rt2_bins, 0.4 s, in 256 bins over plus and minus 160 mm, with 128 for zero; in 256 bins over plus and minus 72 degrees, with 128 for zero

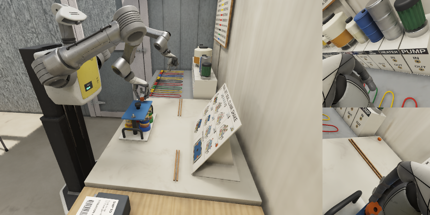R 388 97 146, 1 -1 -100, 93 38 0, 19, tips 15 30 134, 23 65 135, 7 67 135, -11 46 61. L 547 485 219, 0 0 -100, -67 -74 0, 19, tips 16 -26 123, 17 -76 123, 7 -47 80, -11 -43 71. Base. Camera 649 -870 583, -13 88 -46, 99 13 -2

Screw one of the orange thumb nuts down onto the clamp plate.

0 129 126 128 128 127 44 245 128 127 129 129 128 129 128 128 128 128 128 128 128 128 128 128 128 128 206 128 128 128 128 128 128 128 128 128 128 128 128 128 128 128
